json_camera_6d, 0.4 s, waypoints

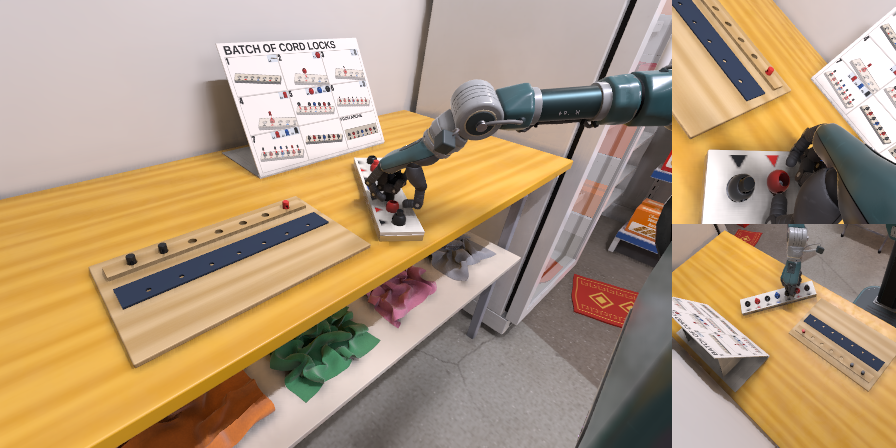R 110 -36 699, -4 84 53, -88 -28 38, 20, tips 17 22 106, 17 71 108, 6 43 74, -10 40 66, -21 39 59. Base. Camera 367, 4 -84 -53
{"arm": {"position": [0.110, -0.036, 0.699], "rotation": [-0.470, 0.454, -0.757, -0.881, -0.285, 0.377], "gripper": 0.020, "thumb": [0.017, 0.022, 0.106], "index": [0.017, 0.071, 0.108], "middle": [0.006, 0.043, 0.074], "ring": [-0.010, 0.040, 0.066], "little": [-0.021, 0.039, 0.059]}, "base": [0.000, 0.000, 0.000]}

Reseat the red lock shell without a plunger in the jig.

{"arm": {"position": [0.109, -0.027, 0.705], "rotation": [-0.470, 0.455, -0.757, -0.882, -0.285, 0.376], "gripper": 0.020, "thumb": [0.016, 0.023, 0.106], "index": [0.017, 0.071, 0.108], "middle": [0.006, 0.044, 0.074], "ring": [-0.010, 0.040, 0.066], "little": [-0.021, 0.039, 0.059]}, "base": [0.000, 0.000, 0.000]}
